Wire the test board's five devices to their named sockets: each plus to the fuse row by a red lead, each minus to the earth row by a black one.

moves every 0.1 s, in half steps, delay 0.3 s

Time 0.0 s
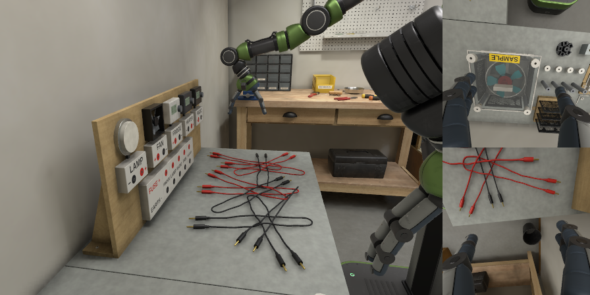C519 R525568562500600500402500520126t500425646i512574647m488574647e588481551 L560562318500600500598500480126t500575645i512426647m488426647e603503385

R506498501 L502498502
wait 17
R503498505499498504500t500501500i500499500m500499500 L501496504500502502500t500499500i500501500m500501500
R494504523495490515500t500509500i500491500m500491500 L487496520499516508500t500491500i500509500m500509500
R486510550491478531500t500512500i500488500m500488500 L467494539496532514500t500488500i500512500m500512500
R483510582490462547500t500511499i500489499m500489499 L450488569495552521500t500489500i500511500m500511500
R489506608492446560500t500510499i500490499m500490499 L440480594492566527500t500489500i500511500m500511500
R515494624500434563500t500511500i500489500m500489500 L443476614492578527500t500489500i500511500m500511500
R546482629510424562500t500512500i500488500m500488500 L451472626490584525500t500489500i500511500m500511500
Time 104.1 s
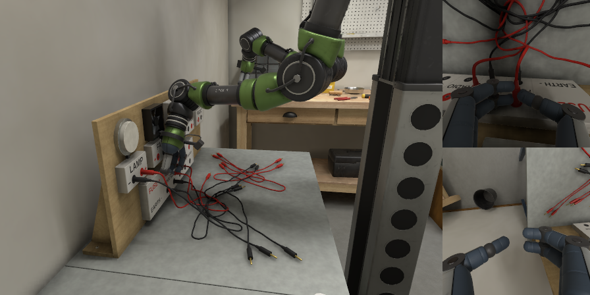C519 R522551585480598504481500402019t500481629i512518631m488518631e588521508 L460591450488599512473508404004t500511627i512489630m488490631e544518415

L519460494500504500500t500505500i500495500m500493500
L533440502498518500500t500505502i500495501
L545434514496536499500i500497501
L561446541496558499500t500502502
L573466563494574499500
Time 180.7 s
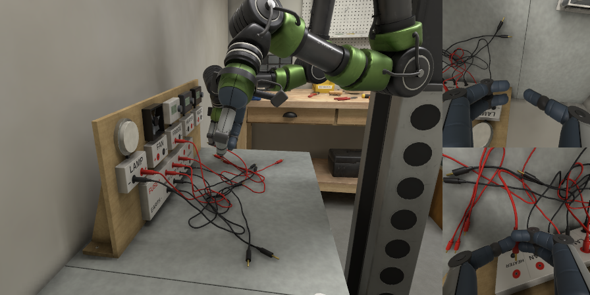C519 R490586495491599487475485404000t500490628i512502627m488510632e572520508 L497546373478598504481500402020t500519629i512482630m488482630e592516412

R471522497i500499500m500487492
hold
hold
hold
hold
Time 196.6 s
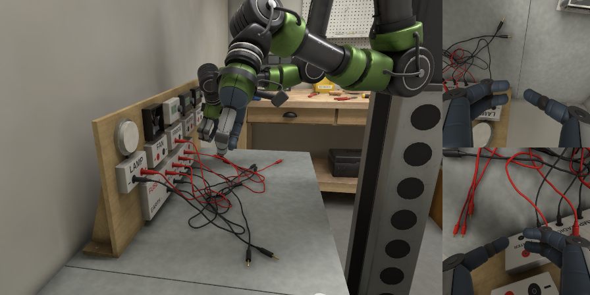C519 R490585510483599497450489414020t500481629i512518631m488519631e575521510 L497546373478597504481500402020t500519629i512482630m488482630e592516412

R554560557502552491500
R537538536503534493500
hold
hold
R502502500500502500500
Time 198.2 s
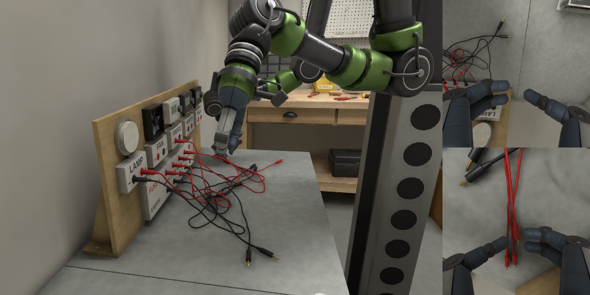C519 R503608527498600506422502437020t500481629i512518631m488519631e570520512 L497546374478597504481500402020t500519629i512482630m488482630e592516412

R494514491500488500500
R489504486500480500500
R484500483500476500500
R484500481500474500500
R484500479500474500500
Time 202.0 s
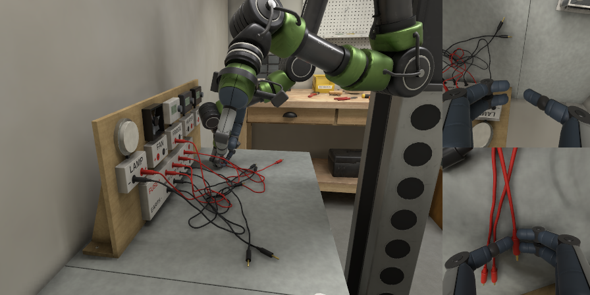C519 R499615522498600506433503426005t500488628i512509629m488510630e563519510 L497546373478597504481500402020t500519629i512482630m488482630e592516412

hold
R504490501
R509474502500502500500
R520450506500512500500
R536432509500522502500
R562420517498534511500
R585414520498542521500
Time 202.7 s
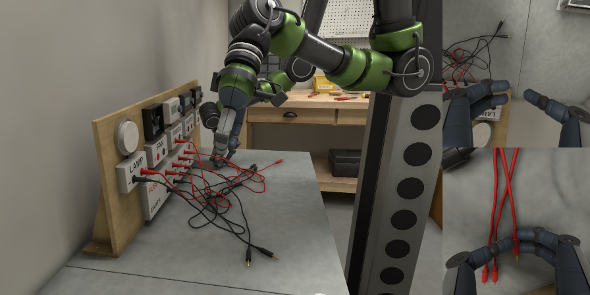C519 R499613522498600506433503426004t500488628i512509630m488510630e566519511 L497546374478598504481500402020t500519629i512482630m488482630e592516412

R606418520495546529500
R619426514494550534500
R627440502494554532500
R630456487491558526500
R632472475490562520500
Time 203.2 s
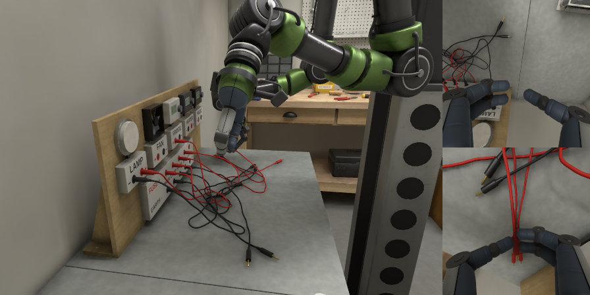C519 R513598525489599506417494445004t500488628i512509630m488510630e592521512 L497546374478597504481500402020t500519629i512482630m488482630e592516412

R630486465488566512500
R622504458486568503500
R611522450484570493500
R595542443484568483500
R580558438486564472500
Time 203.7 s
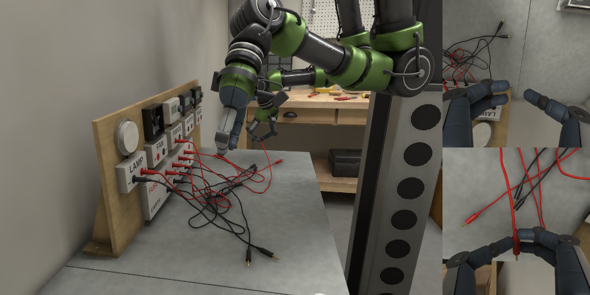C519 R538590522475597508404477485004t500488628i512509630m488510630e621514510 L497546373478597504481500402020t500519629i512482630m488482630e592516412

R567572436489558465500
R555582438492552461500
R543584451494544471500
R530578464497534482500t500508496i500493496
R519564480
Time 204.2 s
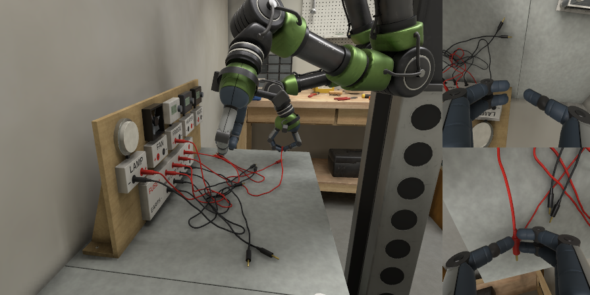C519 R557600510493600507405492530004t500488628i512509630m488510630e623513513 L497546373478597504481500402020t500519629i512482630m488482630e592516412

R508548490500510498500
R506528497
hold
R500504500
hold
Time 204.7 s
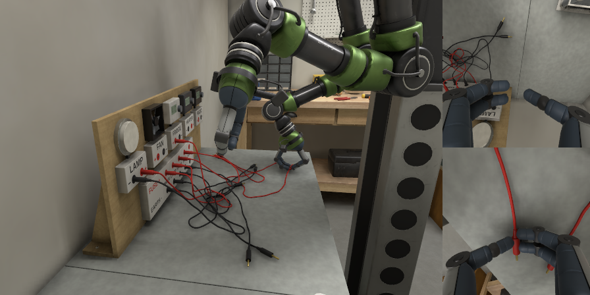C519 R562614504505600506412502548004t500488628i512509630m488510630e617515514 L497546374478597504481500402020t500519629i512482630m488482630e592516412

hold
R500500500
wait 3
Rt500507497i500494497
Rt500503499i500498499m500497499
Rt500499500i500501500m500501500
Rt500498500i500502500m500502500
Rt500497500i500503500m500503500
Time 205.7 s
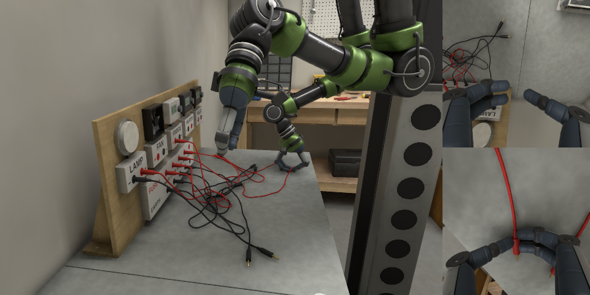C519 R562615504505600506412502548005t500488628i512509630m488510631e617515514 L497546374478597504481500402020t500519629i512482630m488482630e592516412

Rt500496500i500504500m500504500
Rt500494500i500507500m500506499
Rt500493501i500508501m500505500
Rt500494502i500507501m500503500
Rt500495502i500506501
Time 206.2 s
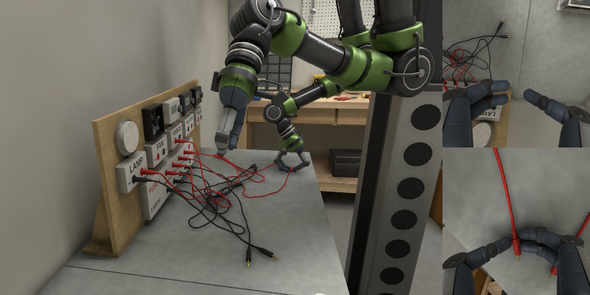C519 R562615504505600506412502548014t500483628i512514630m488515631e617515514 L497546373478597504481500402020t500519629i512482630m488482630e592516412

Rt500498502i500503501
Rt500501500i500499500m500498499
Rt500505498i500495499m500496498
Rt500509496i500492498m500493497
R500500500t500508496i500493498
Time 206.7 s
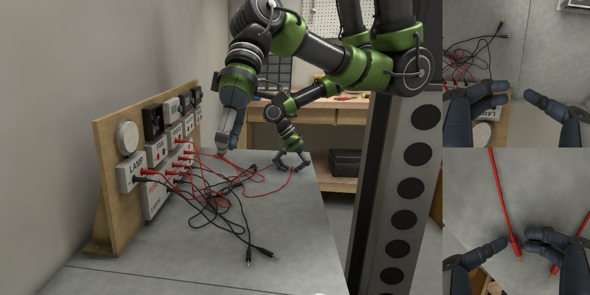C519 R562615504505600505412502548022t500479629i512520630m488518630e617515514 L497546373478597504481500402020t500519629i512482630m488482630e592516412

R500488500t500497503i500502502m500504502
R498472500t500494504
R488450502498502502500
R473434507499506506500t500498501i500502500
R434434519500510510500
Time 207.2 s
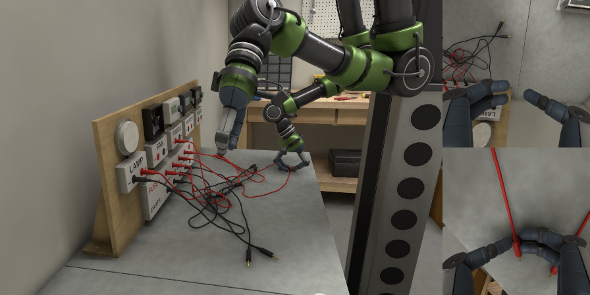C519 R562613504505600506412502548016t500483629i512516630m488516630e618515514 L497546374478597504481500402020t500519629i512482630m488482630e592516412

R396448530501512514500
R367464538501514516500
R359474539501514516500
R371480537501514516500
R392484531501512514500
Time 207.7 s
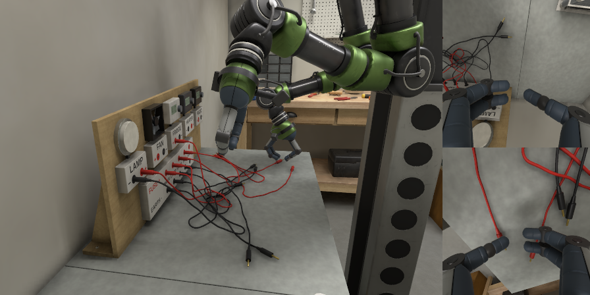C519 R548602508498600505415496553020t500481630i512518630m488518631e614516510 L497546373478597504481500402020t500519629i512482630m488482630e592516412

R427488520
hold
hold
R498498500500500502500
hold
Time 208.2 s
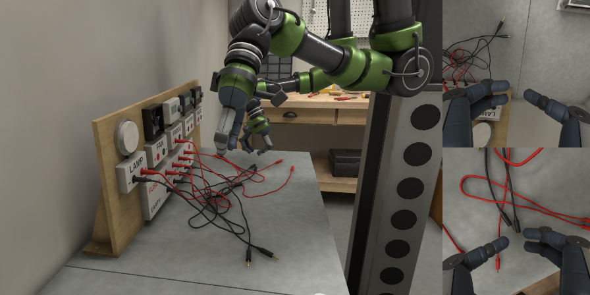C519 R527599514491599506420489559020t500481630i512518630m488518631e601520510 L497546374478597504481500402020t500519629i512482630m488482630e592516412

hold
hold
R507516513499496496500
R511532526498492492500
R516550542500488488500
R517558546499484484500
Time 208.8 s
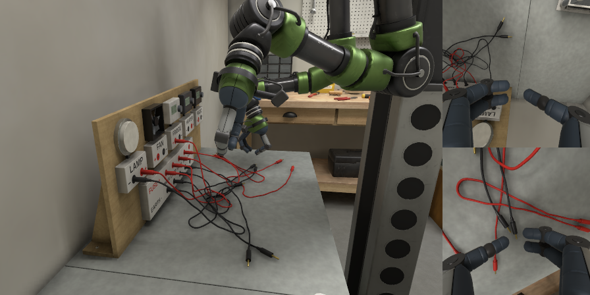C519 R527599514490599506420489559020t500481630i512518630m488518631e600520510 L497546374478597504481500402020t500519629i512482630m488482630e592516412

R513558538498486480500
R507550525496488478500
R504540511
R501532504498496490500
R493520503
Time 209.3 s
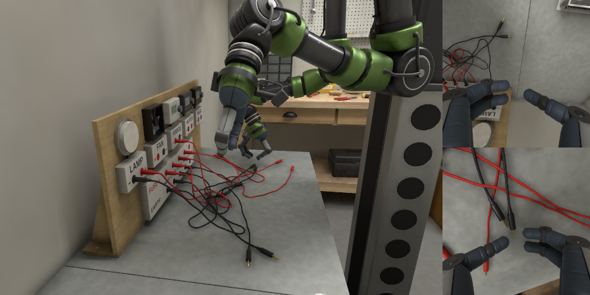C519 R529609521500600504415498552020t500481630i512518630m488518631e591521510 L497546374478597504481500402020t500519629i512482630m488482630e592516412

R481510508
R475504509500496500500
R471500510500492500500
R473500507500490500500
R480500502500488500500
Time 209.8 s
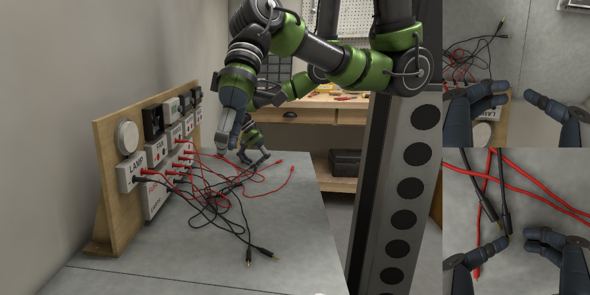C519 R528615523505600503413503550020t500481630i512518630m488518631e584521512 L497546374478597504481500402020t500519629i512482630m488482630e592516412

R492500491500488500500
R504500481500488500500
R505500475500488500500
R501500473500488502500
R491500473500488502500
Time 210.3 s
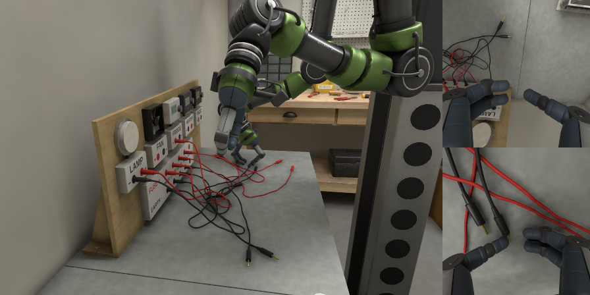C519 R524615523505600503410504543020t500481629i512518630m488518631e580521513 L497546374478598504481500402020t500519629i512482630m488482630e592516412

R485500474500488500500
R482500479500488500500
R483500485500488500500
hold
R493500497
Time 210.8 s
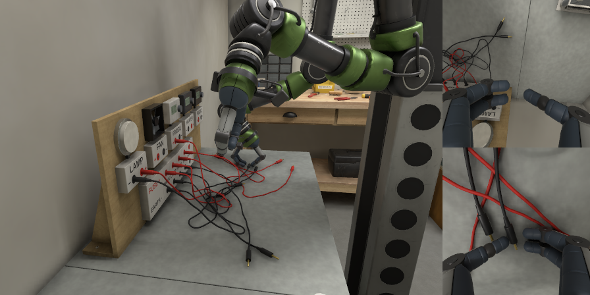C519 R523615518505600504407503536020t500481629i512518630m488518631e579521512 L497546374478597504481500402020t500519629i512482630m488482630e592516412

R498500498500498500500
R500500500
hold
hold
R506500491502484500500
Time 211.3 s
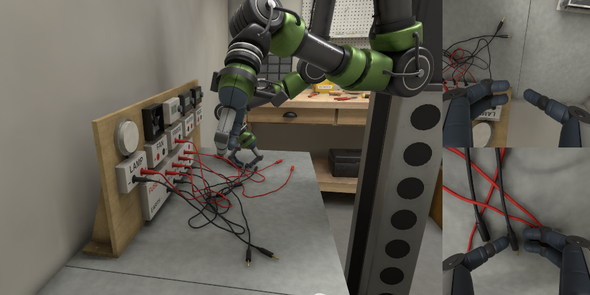C519 R520615516505600504405503531020t500481629i512518630m488518631e578521512 L497546374478597504481500402020t500519629i512482630m488482630e592516412

R509500484502472502500
R509504484502472502500
R506508489
hold
Rt500498501
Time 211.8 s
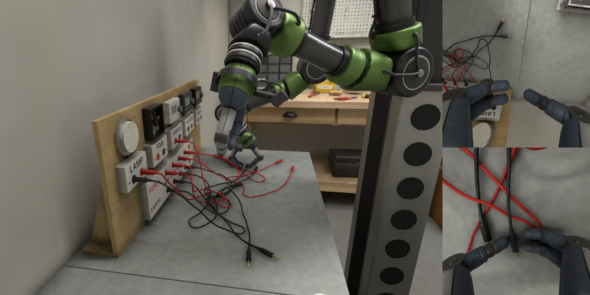C519 R521615515504600505402503521019t500482629i512518630m488518631e579521512 L497546374478597504481500402020t500519629i512482630m488482630e592516412

Ri500501501
Rt500497502
Ri500501502
Rt500497503
Rt500503502i500496502m500495500
Rt500503501i500496501
Rt500504501i500496501m500495500
Rt500504501i500495501m500495500
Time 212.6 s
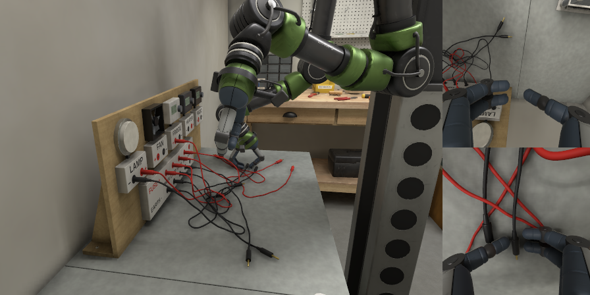C519 R521615514504600506402502518018t500482628i512517630m488518631e579521512 L497546374478597504481500402020t500519629i512482630m488482630e592516412

Rt500504501m500495500
Rt500502501i500495501m500498500
Rt500498500i500495500m500500499
Rt500503499i500497499m500496498
Rt500508496i500495497m500493496
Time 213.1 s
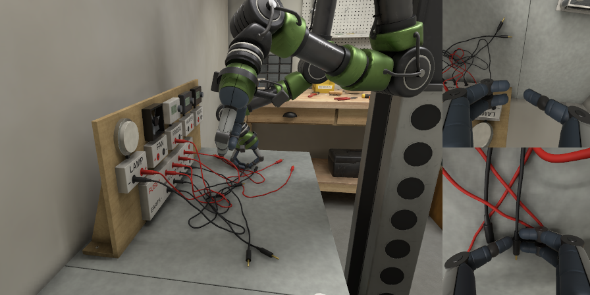C519 R521615514504600505402502518008t500487629i512512631m488511631e579521512 L497546373478597504481500402020t500519629i512482630m488482630e592516412

Rt500512494i500493496m500490495
hold
hold
R502492502501500506500t500509495
R502476502500498512500
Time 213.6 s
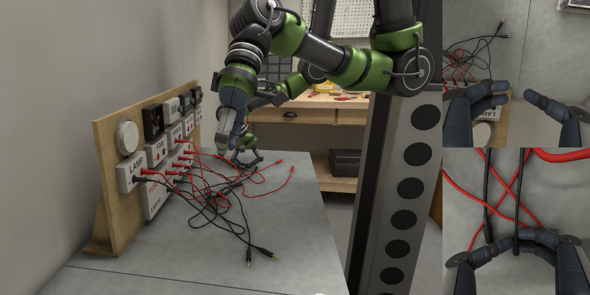C519 R521615514503600505402502518005t500488628i512510630m488510630e579521512 L497546373478597504481500402020t500519629i512482630m488482630e592516412

R495462505501484518500
R486452511502466522500
R471452518503444524500
R459456522503428526500
R449464522500420531500
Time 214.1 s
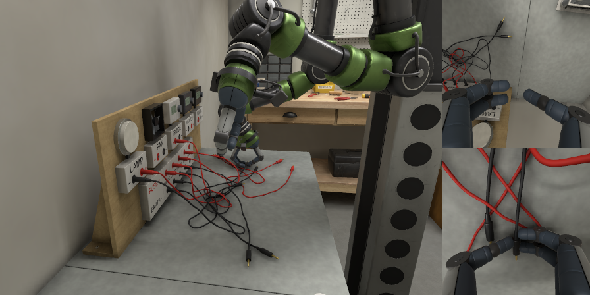C519 R520611515496600506401496513005t500488628i512510630m488510630e585521512 L497546374478598504481500402020t500519629i512482630m488482630e592516412

R443472519495418536500
R441478511489418537500
R439482502485416538500
R439488489481416536500
R441494481476418533500
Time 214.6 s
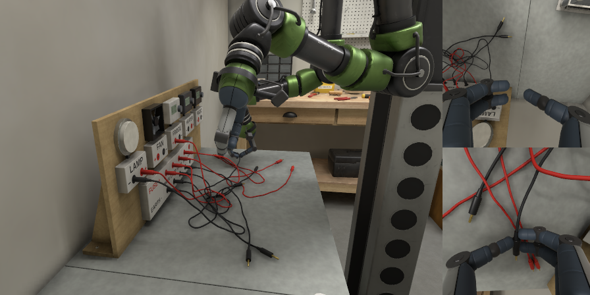C519 R511604518474597497410475465005t500488628i512510630m488510630e592521512 L497546373478597504481500402020t500519629i512482630m488482630e592516412

R440498475472418532500
R440500473469418528500
R440504473466418523500
R437506471465420519500
R439512471470434514500
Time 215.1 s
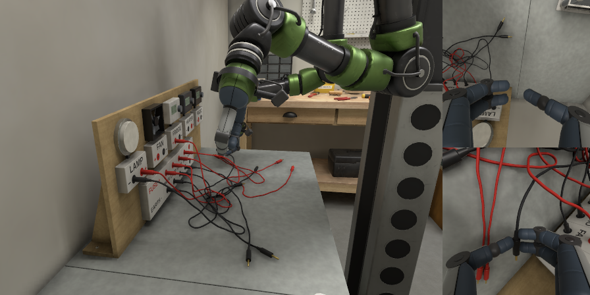C519 R498602515464585463451448430005t500488628i512510630m488510630e590521511 L497546373478597504481500402020t500519629i512482630m488482630e592516412

R442516473478452510500
R448518475487472505500
R457518480
R473512485
hold
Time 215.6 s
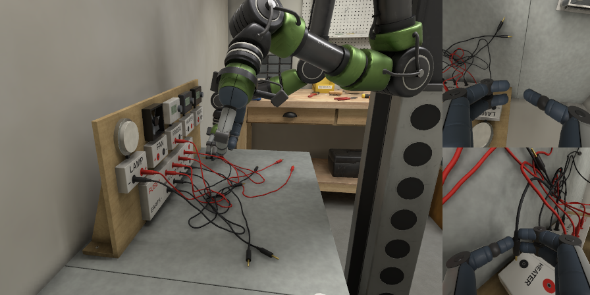C519 R485604508479571432491430429005t500488628i512510630m488510630e572520515 L497546374478597504481500402020t500519629i512482630m488482630e592516412

hold
hold
hold
R500498502500500502500
R498494502501498504500
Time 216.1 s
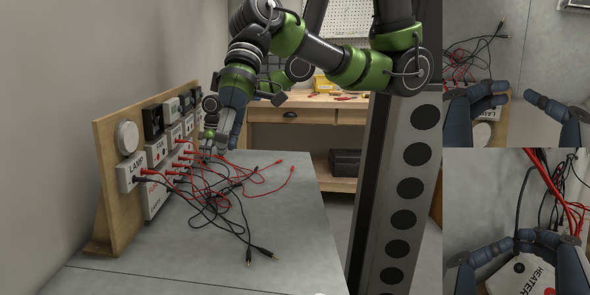C519 R481606506482569430494429430005t500488628i512510630m488510630e567519516 L497546374478597504481500402020t500519629i512482630m488482630e592516412

R494490503500498508500
R494488503500498508500
R493490503
R488494502
R488498500
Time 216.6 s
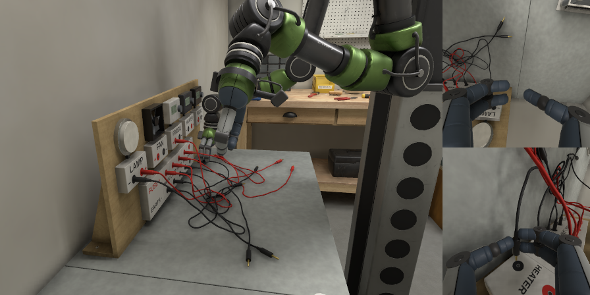C519 R480605506480569430497428430005t500488628i512510630m488510630e568520516 L497546374478597504481500402020t500519629i512482630m488482630e592516412

R487502498
R489504498
R491504496
R493502497
R494500499
